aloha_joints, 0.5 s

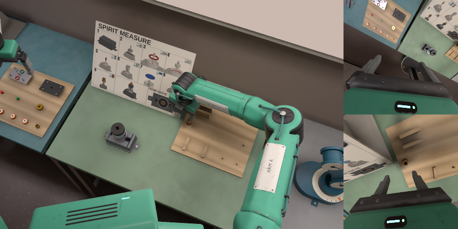R joints 81 23 -108 77 -93 67 -94, 653 -114 101, -1 1 -100, -50 -86 0, 64. L joints 103 61 -89 91 97 -101 31, 605 420 433, 1 -1 -100, 0 -100 1, 110. Torso joints 807. Base. Camera 30 -101 1326, 45 2 -89, 6 -100 0
[1.798, 1.061, -1.557, 1.590, 1.688, -1.768, 0.542, 1.00, 1.418, 0.399, -1.880, 1.339, -1.624, 1.176, -1.642, 0.58, 0.807, 0.000, 0.000, 0.000]

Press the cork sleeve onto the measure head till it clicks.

[1.798, 1.062, -1.557, 1.591, 1.688, -1.768, 0.541, 1.00, 1.381, 0.415, -1.889, 1.284, -1.632, 1.138, -1.909, 0.58, 0.807, 0.000, 0.000, 0.000]
